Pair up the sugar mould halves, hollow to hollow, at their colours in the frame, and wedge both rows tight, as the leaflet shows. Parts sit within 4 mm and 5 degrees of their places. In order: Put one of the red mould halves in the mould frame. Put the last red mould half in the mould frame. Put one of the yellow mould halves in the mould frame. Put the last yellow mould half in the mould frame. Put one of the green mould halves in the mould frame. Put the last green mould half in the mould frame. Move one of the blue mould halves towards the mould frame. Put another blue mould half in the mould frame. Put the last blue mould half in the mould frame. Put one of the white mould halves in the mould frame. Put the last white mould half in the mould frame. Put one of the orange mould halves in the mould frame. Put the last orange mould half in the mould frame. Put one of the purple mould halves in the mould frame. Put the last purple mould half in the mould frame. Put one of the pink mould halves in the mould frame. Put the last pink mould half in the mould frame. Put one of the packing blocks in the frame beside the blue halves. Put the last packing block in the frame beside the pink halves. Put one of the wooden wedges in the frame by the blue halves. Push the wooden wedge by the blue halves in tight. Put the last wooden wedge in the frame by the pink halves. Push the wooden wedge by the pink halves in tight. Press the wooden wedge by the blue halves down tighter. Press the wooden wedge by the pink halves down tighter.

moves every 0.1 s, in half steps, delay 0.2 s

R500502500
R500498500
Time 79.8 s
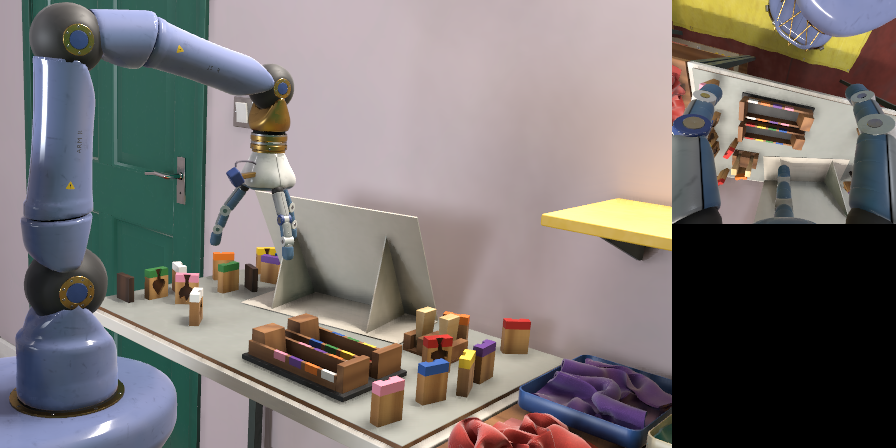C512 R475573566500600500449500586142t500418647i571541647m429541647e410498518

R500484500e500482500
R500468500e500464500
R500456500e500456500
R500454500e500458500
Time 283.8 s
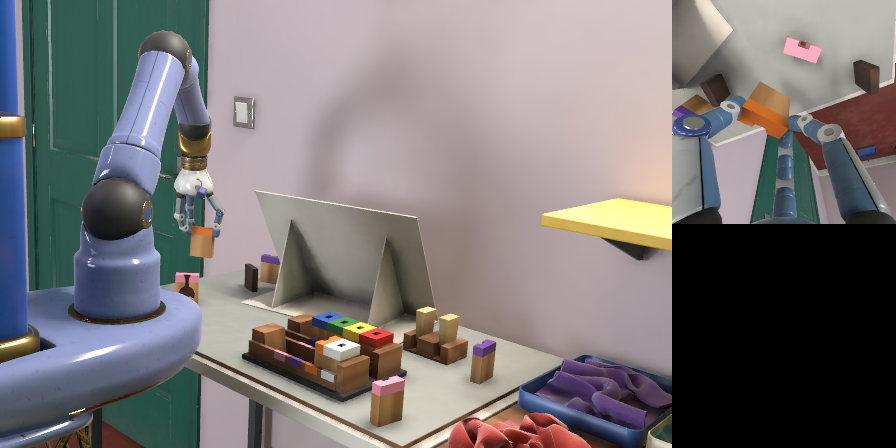C512 R421600698498599512403495522036t500444648i509507648m491507648e421499617

R530506430494536502500
R540504432494536502500
R546502434494536502500
R552500437494536500500
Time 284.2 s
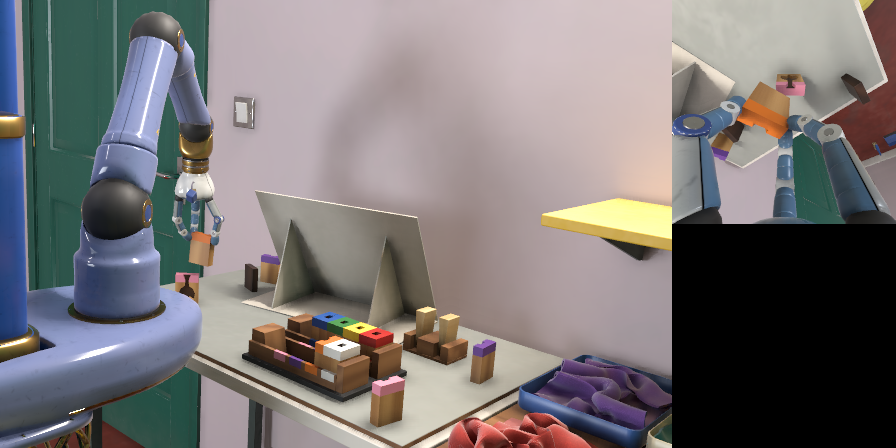C512 R426600682498600509412494547036t500444648i509507648m491507648e420492608

R554502437494536500500
R554504435496536500500
R552504435496536500500
R552504433496536500500
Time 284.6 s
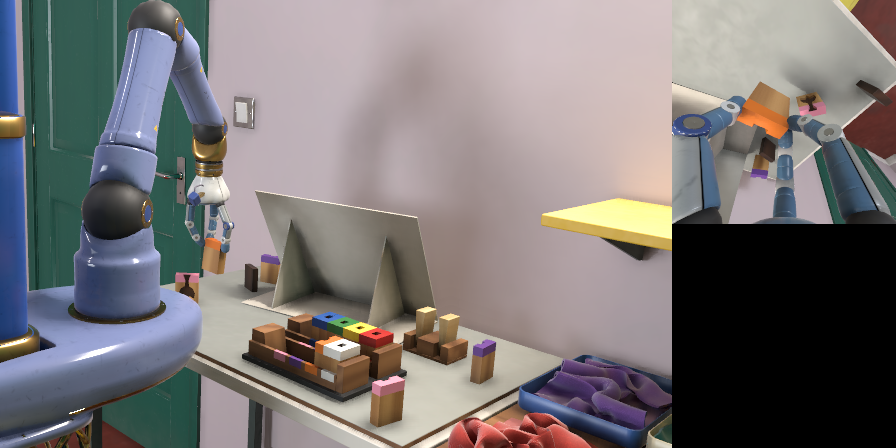C512 R439600667500600506431495572036t500444648i508507648m491507648e421488600

R552504435496536498500
R552504435494536498500
R552502433494536498500
R552502435496536498500
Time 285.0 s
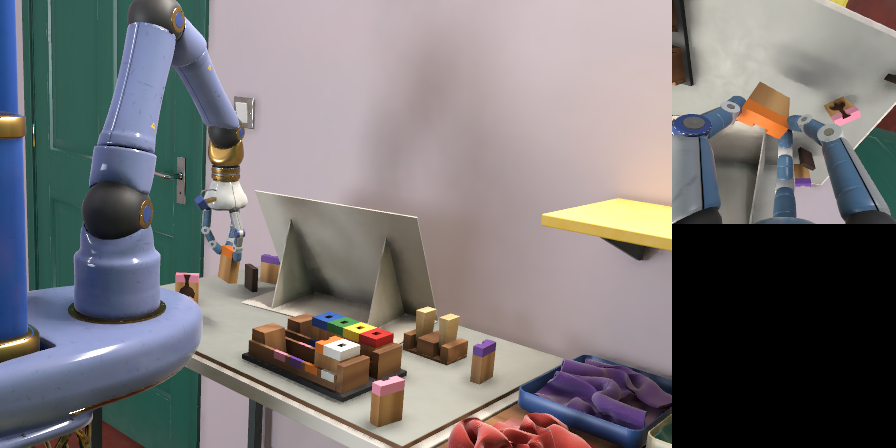C512 R449600654502600504450497586036t500444648i508507648m491507648e423486593

R550504435496536498500
R550504437496534498500
R551504439496534498500
R551504439498536498500
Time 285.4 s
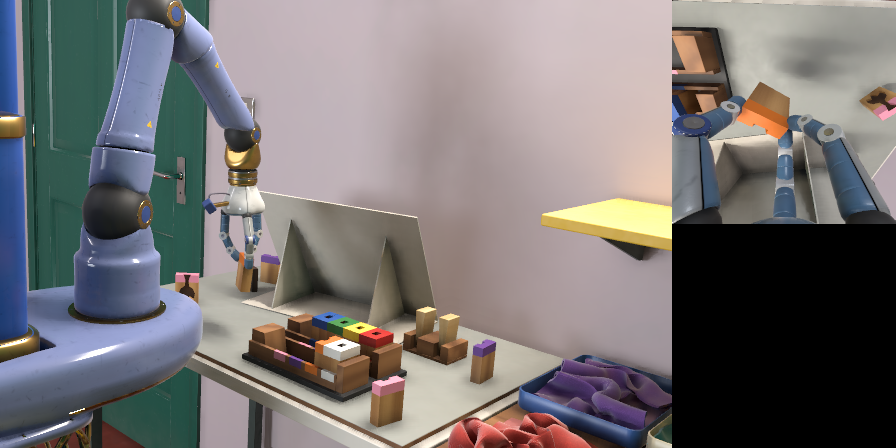C512 R460600640504600501475500597036t500444648i508507648m491507648e424484588

R552504437498536496500
R550502435496536496500
R550502433496536496500
R550502435498536496500
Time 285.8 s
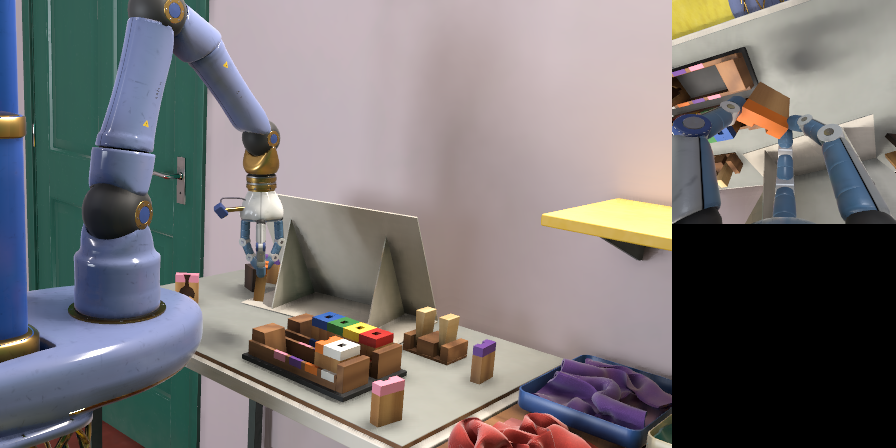C512 R472600627505600499501501600036t500444648i508507648m491507648e426483584

R550504437498536496500
R551504439498536496500
R551506439498536496500
R552506437498534496500
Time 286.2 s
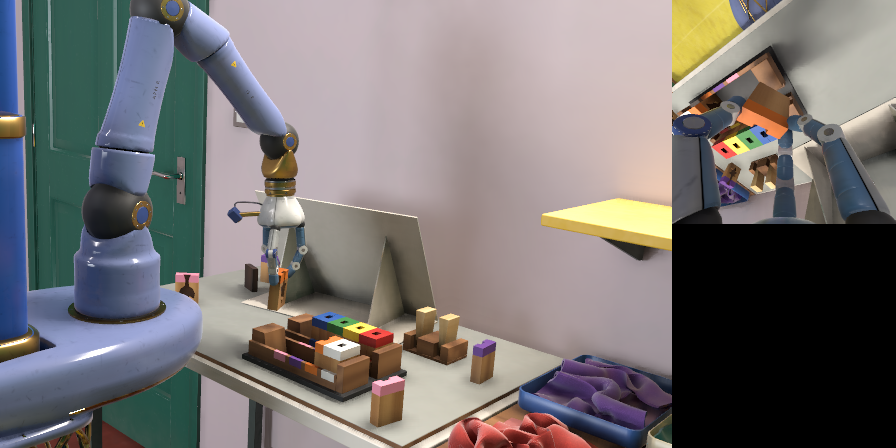C512 R484600611507600496531502595036t500444648i508507648m491507648e428483582

R552506435498536494500e517506511
R554512435498536494500
R551518439498534494500
R541532450498526496500
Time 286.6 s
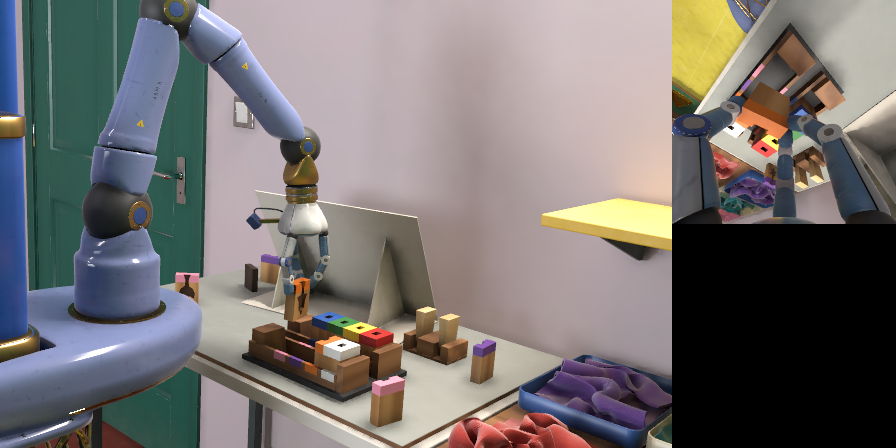C512 R494601599508599494552501585036t500444648i508507648m491507648e432484584

R526544465498518496500
R513546483
R504538494498504498500
R500524498
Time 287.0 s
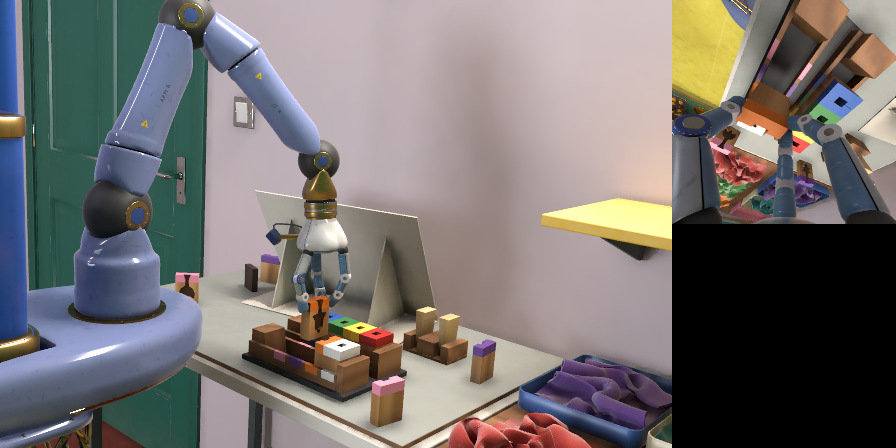C512 R502608589510599492566500575036t500444648i508507648m491507648e440488589

hold
hold
hold
R502506498
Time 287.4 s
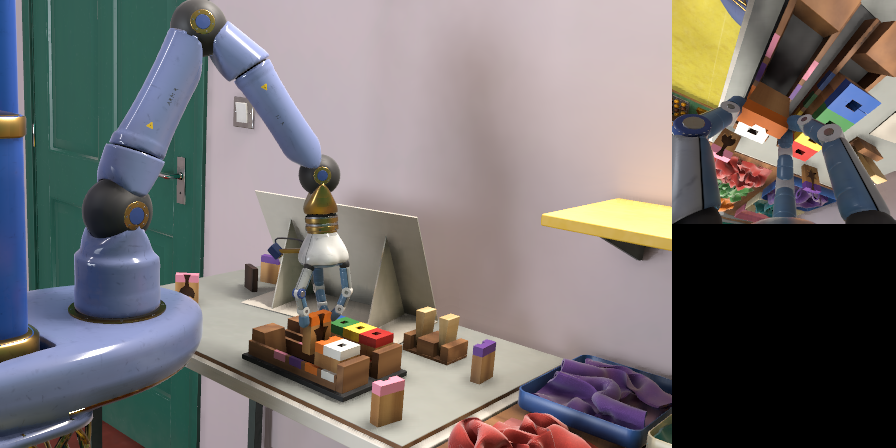C512 R503611589510599491567500574036t500444648i508507648m491507648e442489590

R504508496
R506510494500498502500
R504510496
R504512498
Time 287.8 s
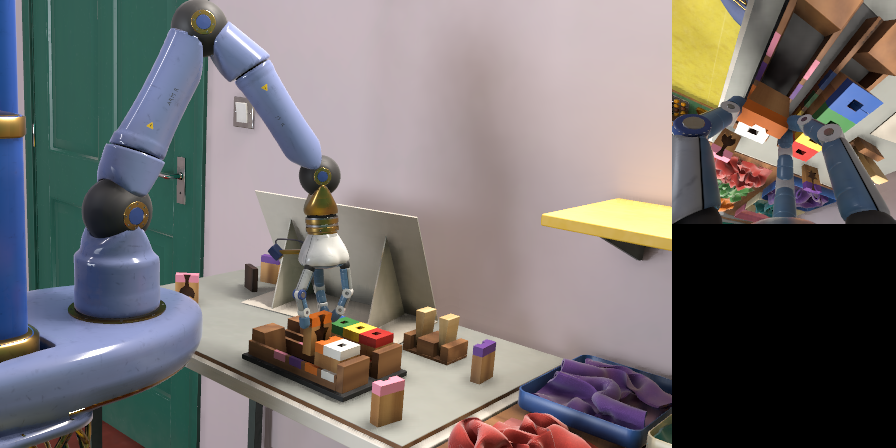C512 R503612588510599491567500574036t500444648i508507648m491507648e443489590

R502512498
hold
hold
hold
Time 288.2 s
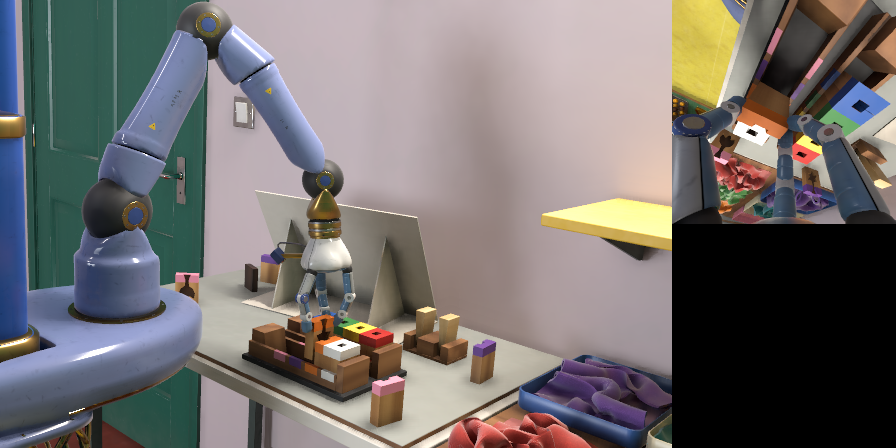C512 R504614588509599491566501575036t500444648i508507648m491507648e444490591

R500506500498502500500
R500510502
R502514502
R502516500
R500518498
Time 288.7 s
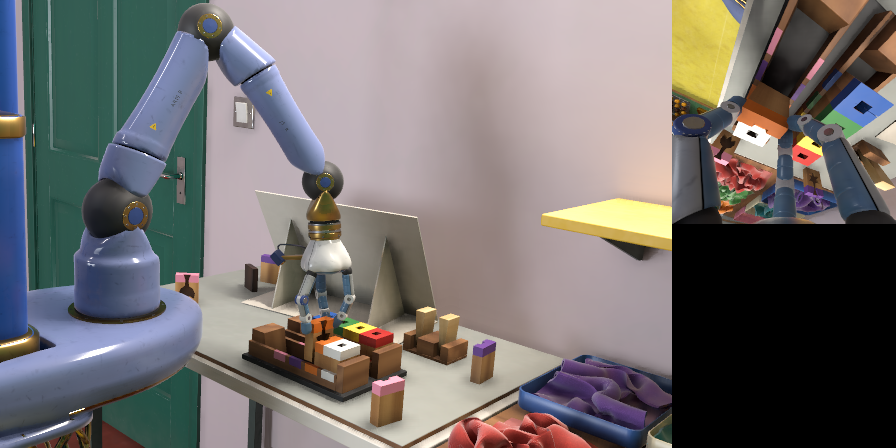C512 R504615588509599490567501574036t500444648i508507648m491507648e445491592

R500522498
R500522500
R500518500
R500514498
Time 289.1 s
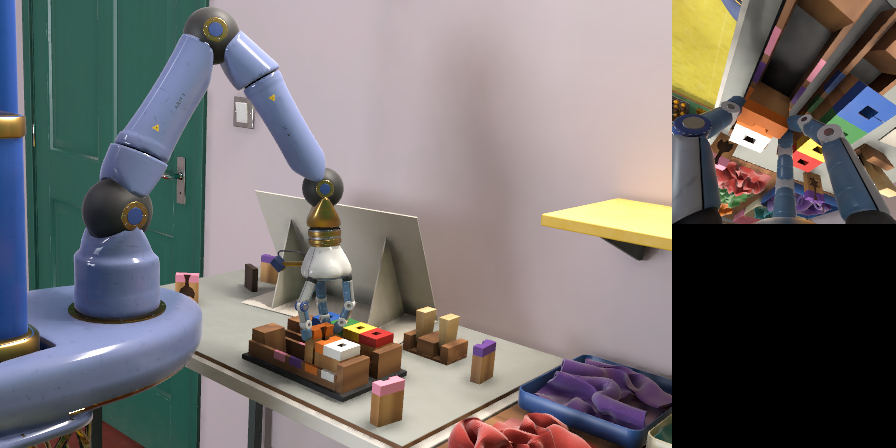C512 R504618588509599490567501574036t500444648i508507648m491507648e448493593

R502512496
R506510496
R506510496
R502508498
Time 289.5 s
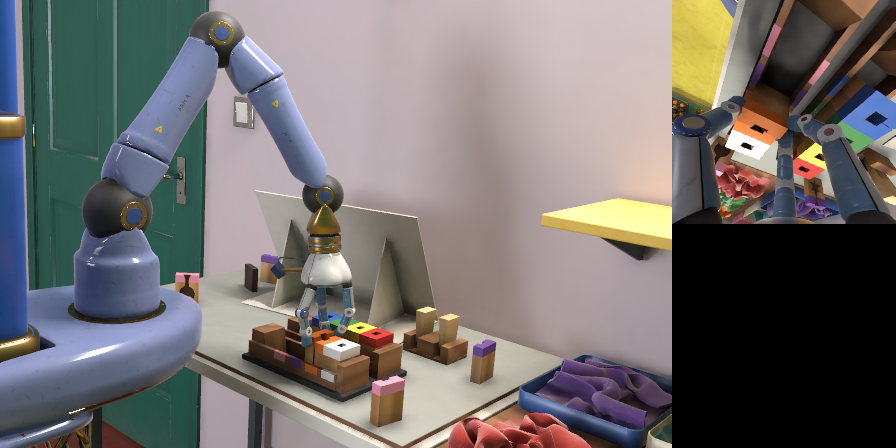C512 R505621587509599490567501574036t500444648i508507648m491507648e450494594

R500508500
hold
hold
hold
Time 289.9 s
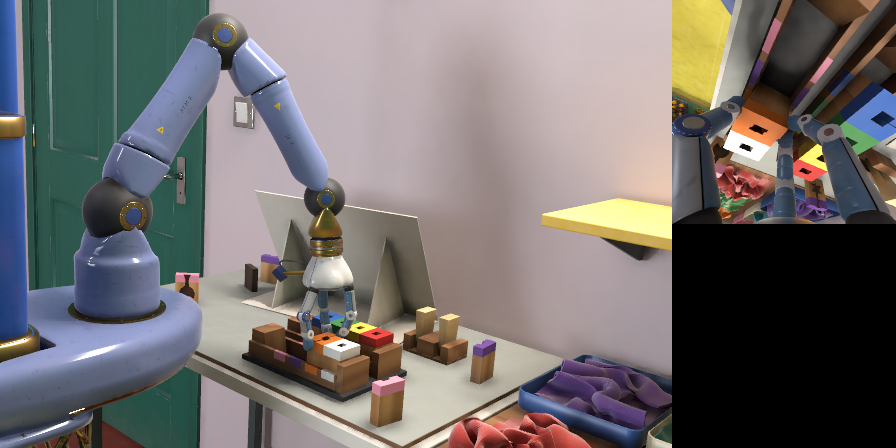C512 R505622587509599490567501574036t500444648i508507648m491507648e451494594

Rt500489499i505498500m495499500
Ri506497500m494497500
Rt500489498i507496500m494497500
R500504498t500490498i505499500m495499500
Rt500495499i500502499m496501499
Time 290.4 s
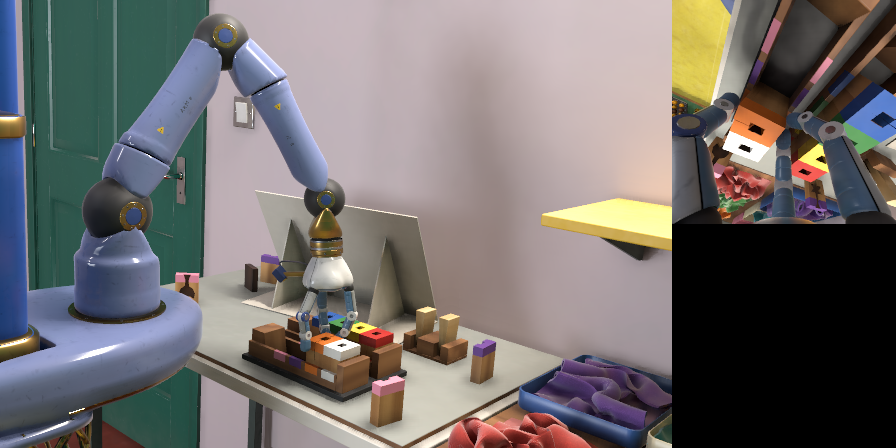C512 R505622587509599490567501574047t500434647i514504648m487505648e451494594

Rt500498500i497503499m498503499
Rt500499501m502503499
Ri498501500m504502499
Rt500498501m504500500
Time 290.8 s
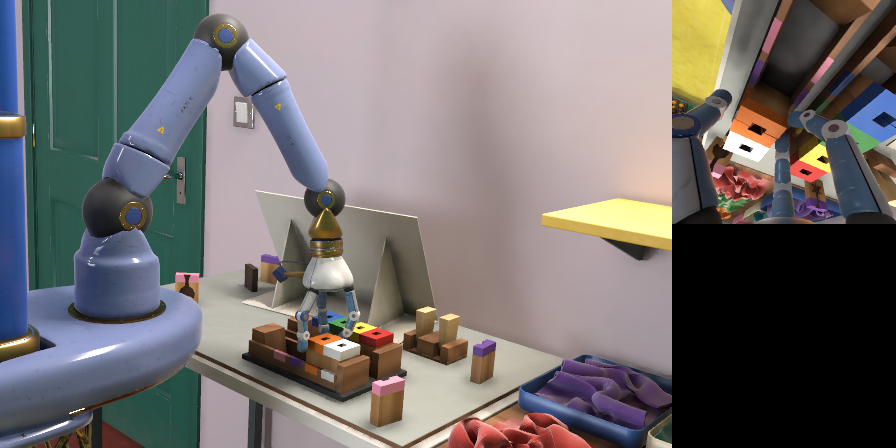C512 R505622587509599490567501574053t500428647i513506647m485508647e451494594

Rt500497500m502498500
hold
hold
R502496502
R502488504
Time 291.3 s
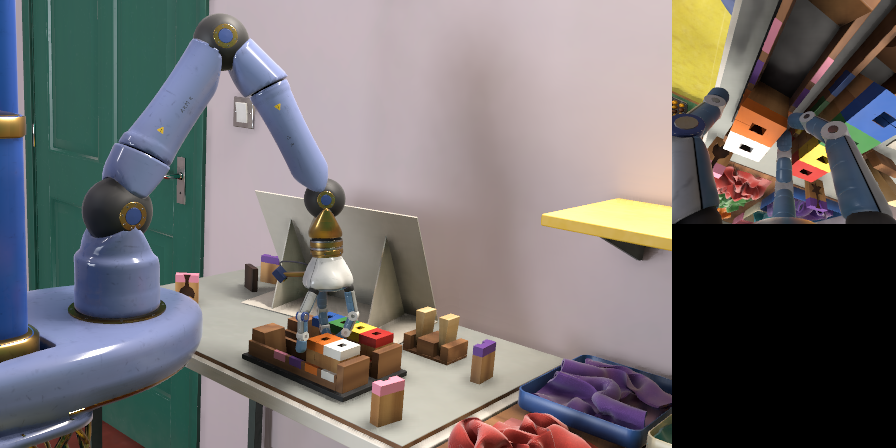C512 R505622587509599490567501574053t500425647i512507647m488507647e451494594

R502482502t500501500
R500476500t500503500
R500466500t500503500
R506458500t500503500
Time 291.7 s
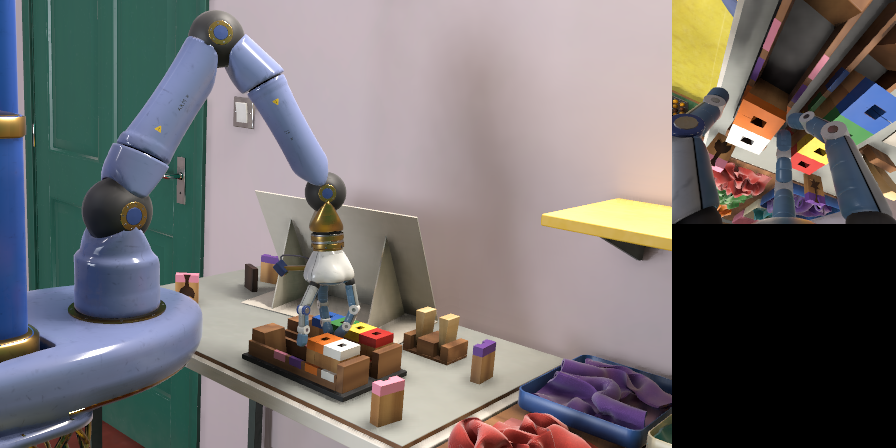C512 R505616587509599490567501574051t500427647i512507647m488507647e448492593

R530460500
R558468499500500500500
R584478503500498500500
R598484503502498498500
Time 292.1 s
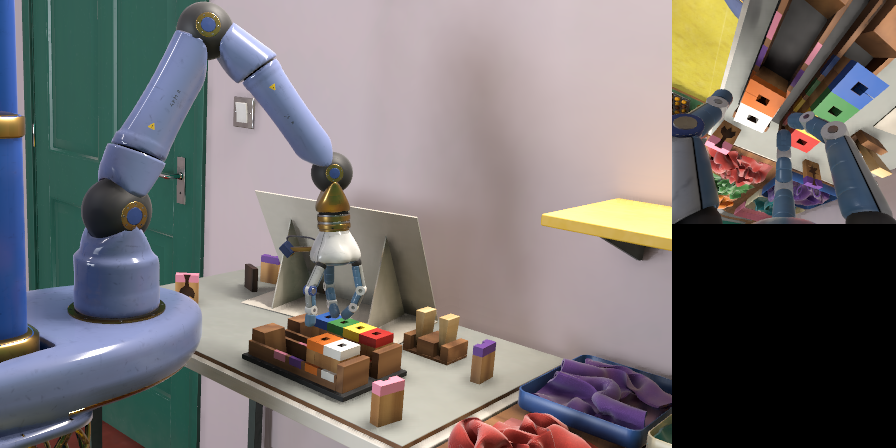C512 R512608587510599490567501574050t500429647i512507647m488507647e446491590

R602488502502498498500
R602488502502498496500
R602492502
R604498502502498496500e564554510
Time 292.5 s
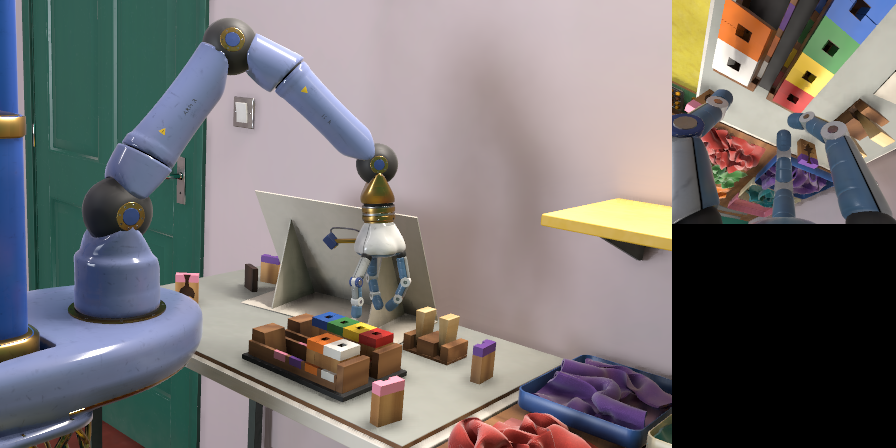C512 R533604588510599491566500575050t500429647i512507647m488507647e458498592

R604504506502496496500
R600508512500496496500
R595512517500496496500
R593516523502496496500
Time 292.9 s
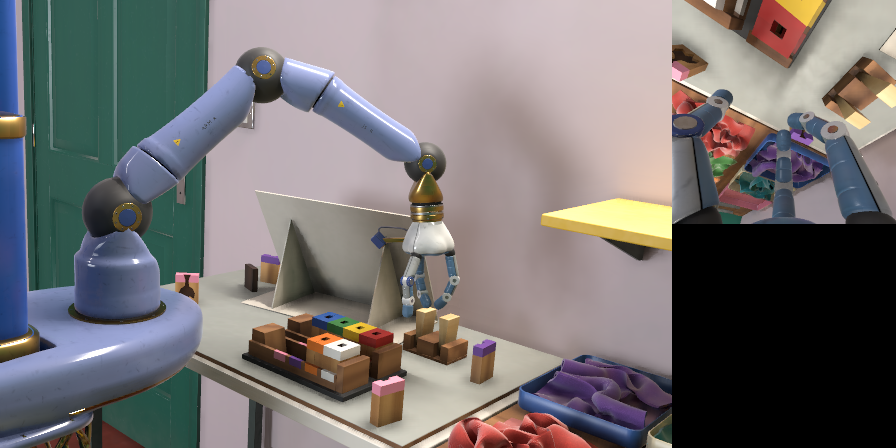C512 R555604590511599492564499577050t500429647i512507647m488507647e472511594

R591520525
R585524525502498494500
R567534524
R545540521
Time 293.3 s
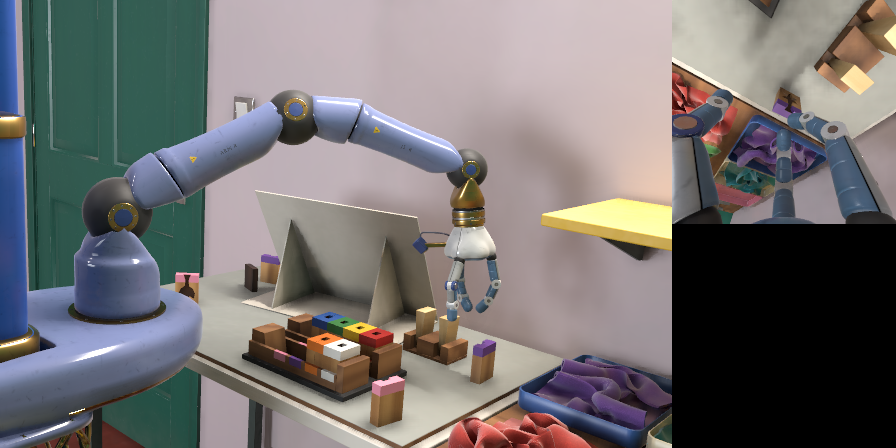C512 R574607595512599493563498578050t500429647i512507647m488507647e486530592

R527542518
R515538513
R508524506
hold
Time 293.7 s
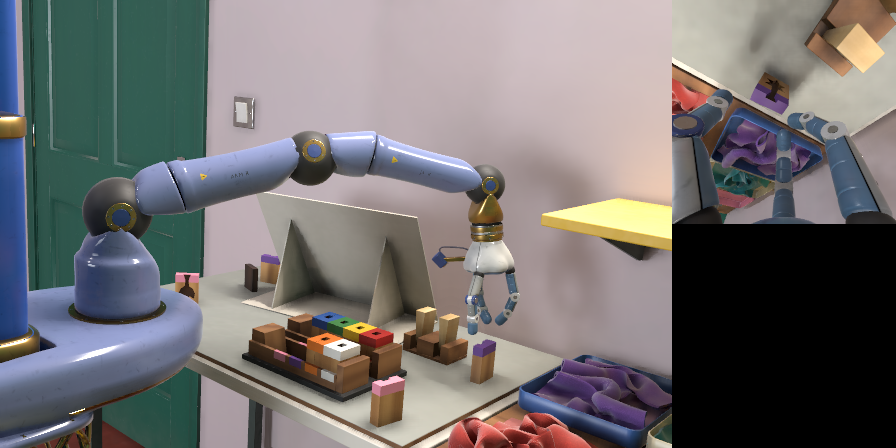C512 R581614599513599493563497578050t500429647i512507647m488507647e492544590

hold
hold
R502516500
R504528500
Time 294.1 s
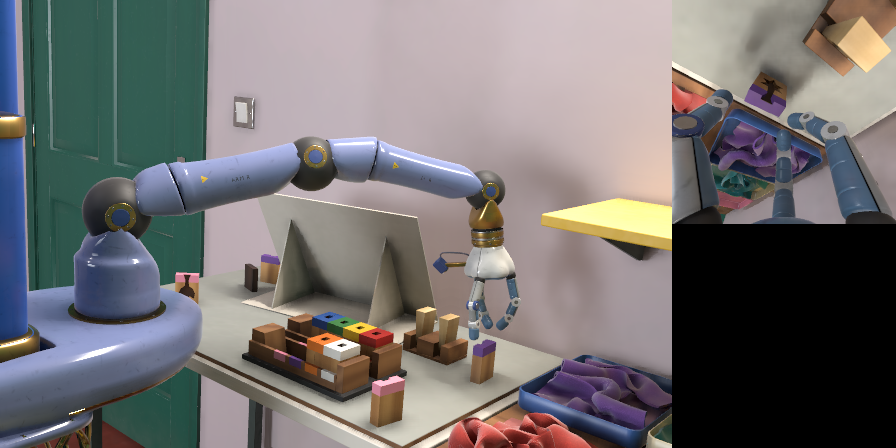C512 R581615599514599493563496578050t500429647i512507647m488507647e492544590

R504532498500498500500
R502532496
R502528496
R502524498
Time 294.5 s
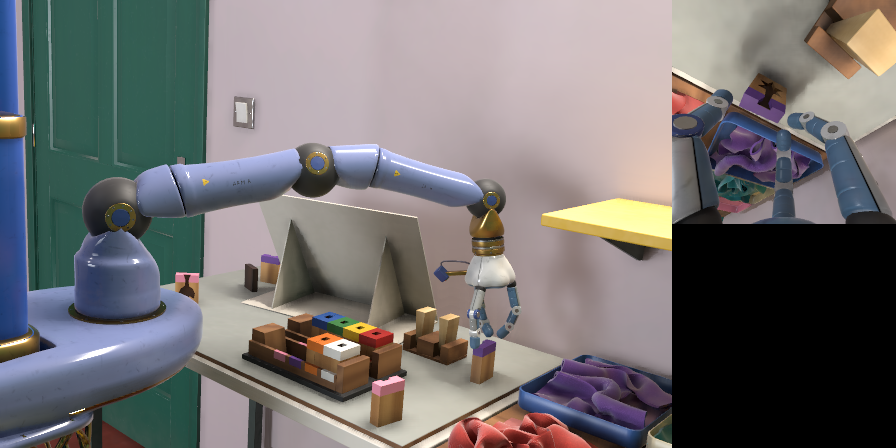C512 R582621599514599494562496579050t500429647i512507647m488507647e493548590

R500520498
R500514498
R500508500
R500506500
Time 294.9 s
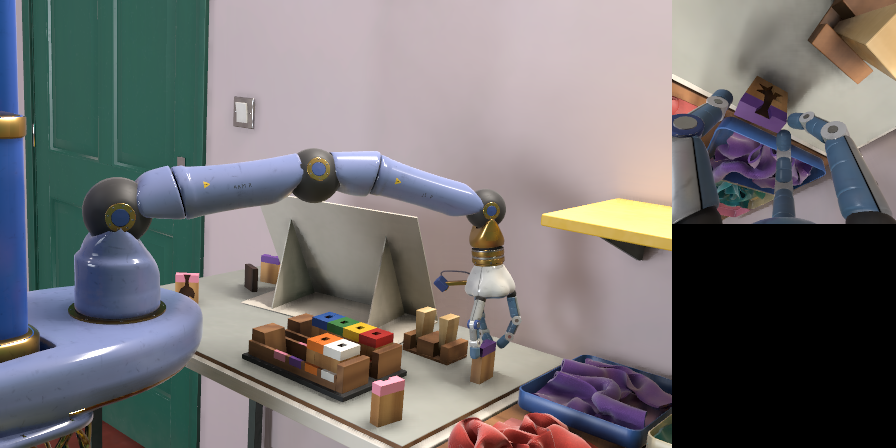C512 R582624598514599494562496579050t500429647i512507647m488507647e493549590

hold
hold
Rt500509501i496498500m503498500
Rt500514502
Rt500514502i496498500m503498500
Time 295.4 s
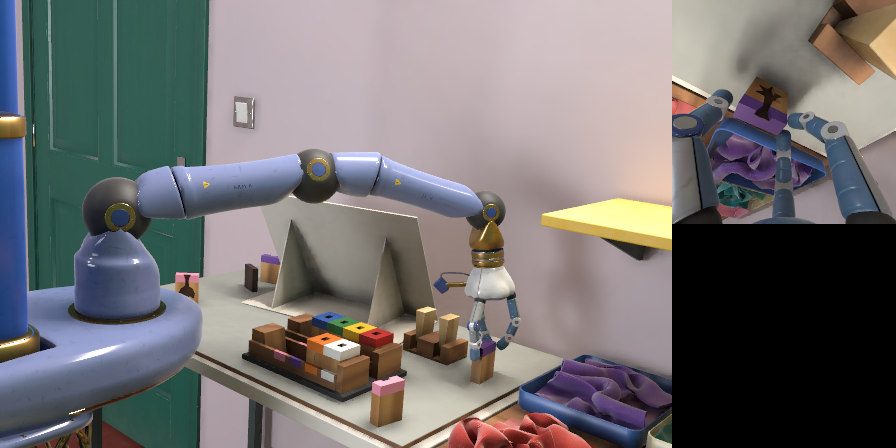C512 R582625598514599494562496579047t500432647i511506647m488506647e493549590

Rt500514501m503498500
Rt500514500i496497499m504498500
Rt500514500i495495497
Rt500514500i495492496m504495499
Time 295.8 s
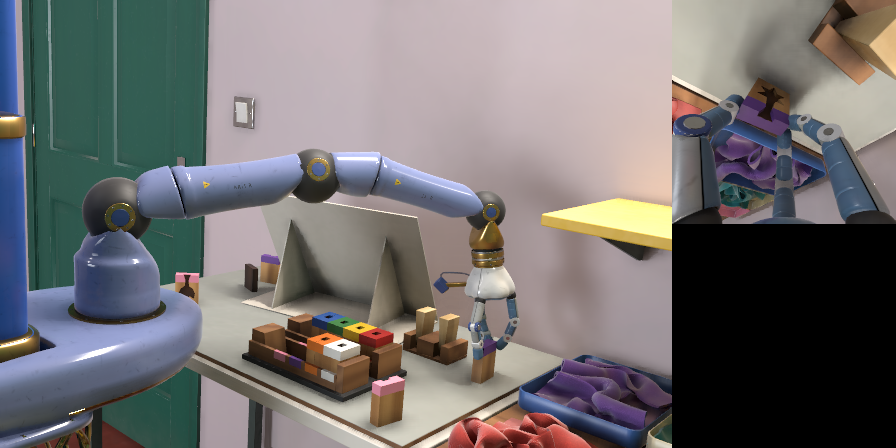C512 R582624598514599494562496579037t500443649i509507648m491507648e493549590

Rt500514499i496490496m504492497
Rt500514499i496490496m504490496
hold
hold
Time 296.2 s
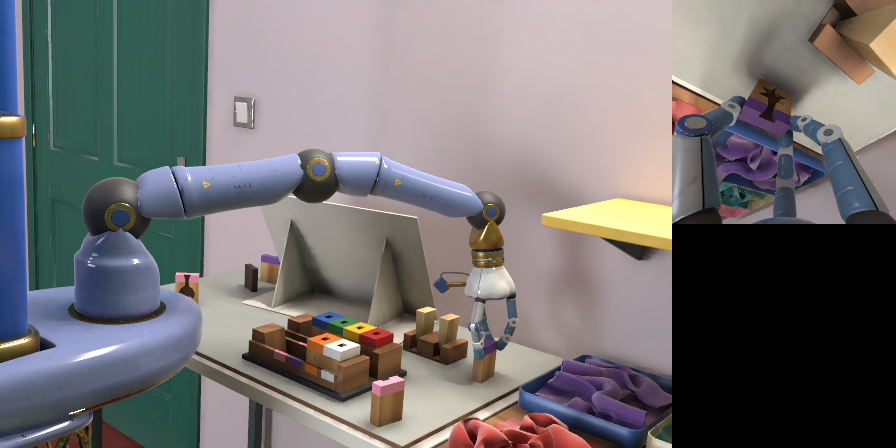C512 R582624598514599494562496579036t500444649i508507648m492507648e493549590

R500490500
R500478500
R500466500
R500458500
R500442500
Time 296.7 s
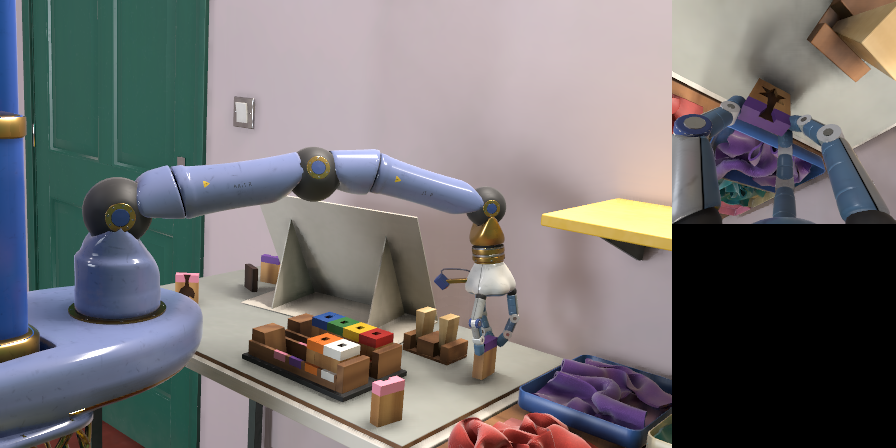C512 R582621598514599494562496579036t500444649i508507648m492507648e493547590

R496426500
R476422495500502502500
R455428489
R431456484500502502500
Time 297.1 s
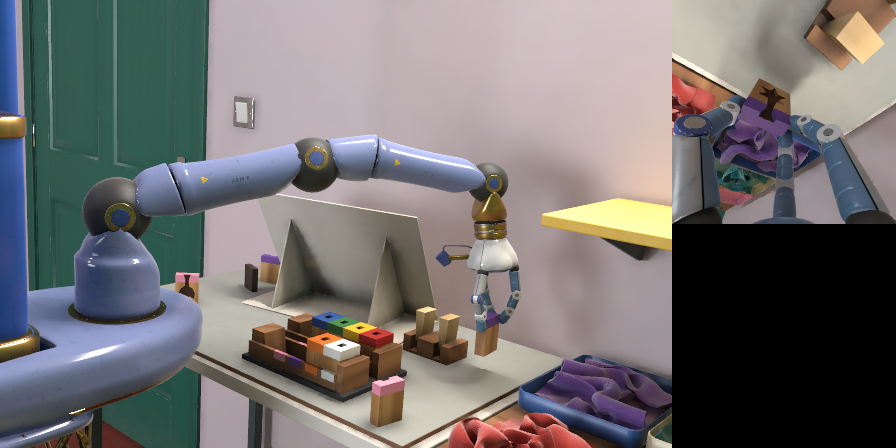C512 R581607598514599494562496578036t500444649i508507648m492507648e491539589

R413484479500502502500
R399498476500504502500e423396518
R391500478
R391504482500502502500
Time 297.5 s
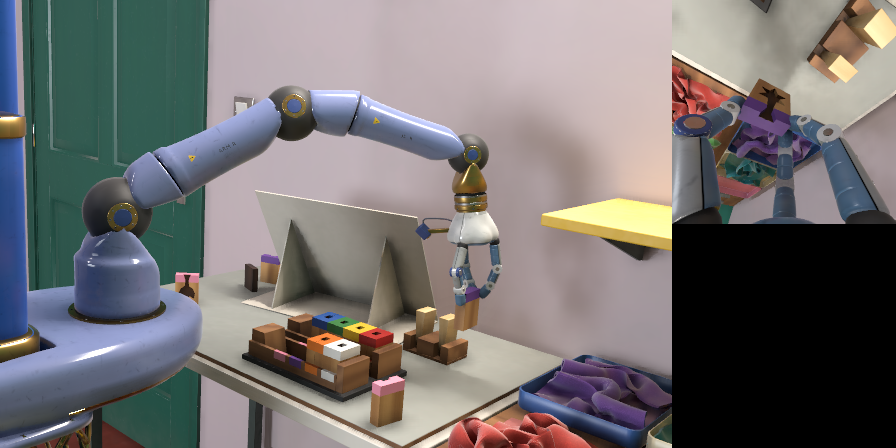C512 R566598594514599494563496577036t500444649i508507648m492507648e476514593

R395506486500502502500
R396506494500504504500
R398504502
R398504504498502502500
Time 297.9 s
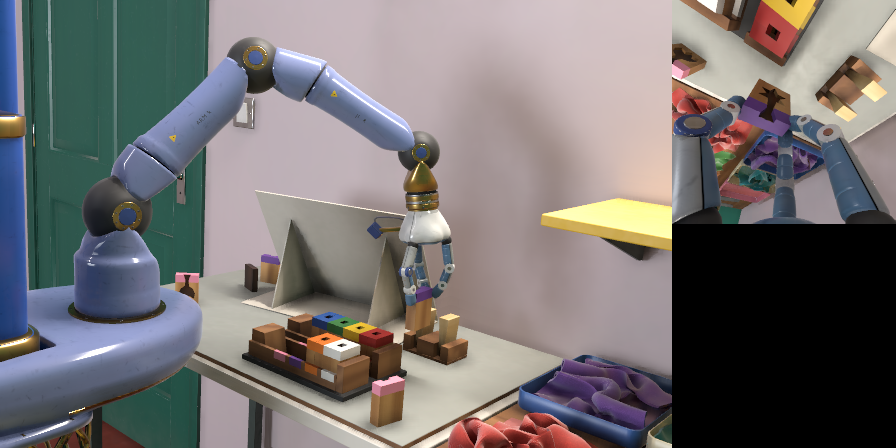C512 R543598591514599495565495576036t500444649i508507648m492507648e459498592

R398502502498502502500
R398502504500504502500
R401504509
R405516509
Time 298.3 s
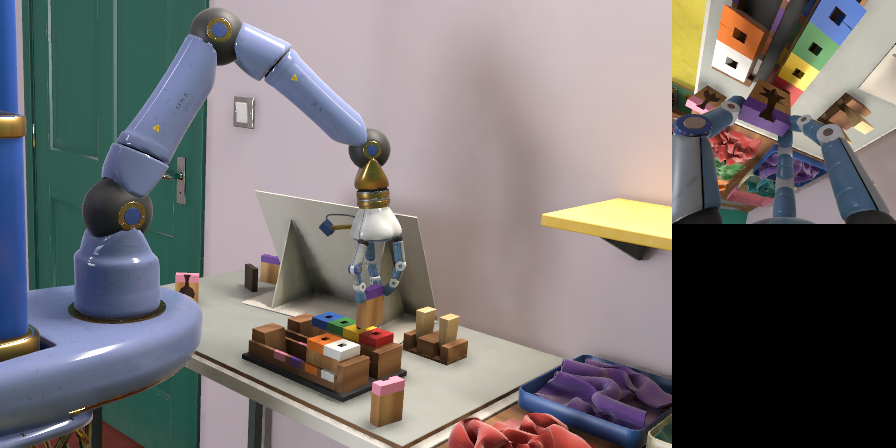C512 R521598591514599494566495575036t500444649i508507648m492507648e444489588

R414530505498502502500
R440544501
R470552500500502502500
R490552501
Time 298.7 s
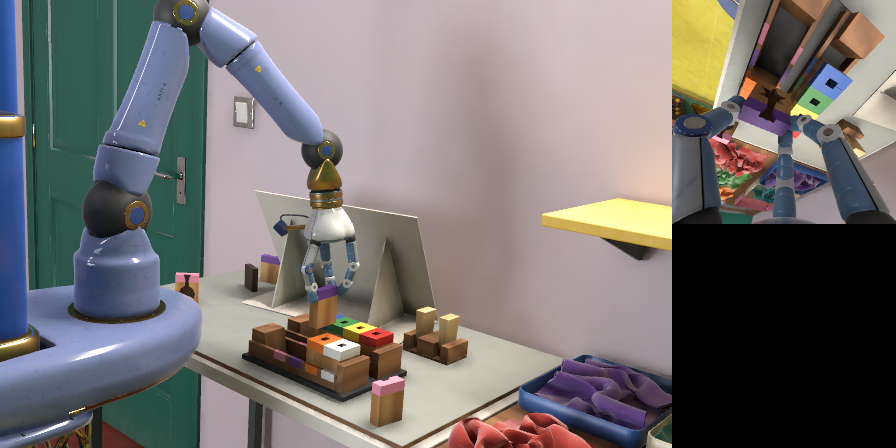C512 R502602592514599494567495574035t500444649i508507648m492507648e435485584

R496540502
R498522500
R500510500
hold
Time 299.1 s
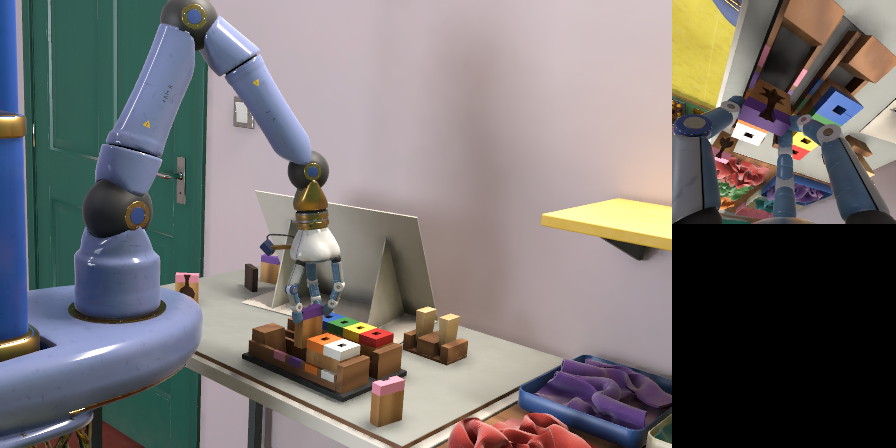C512 R499611592513599493568496573035t500444649i508507648m492507648e439487588

hold
R502504496
R506506492
R507508490
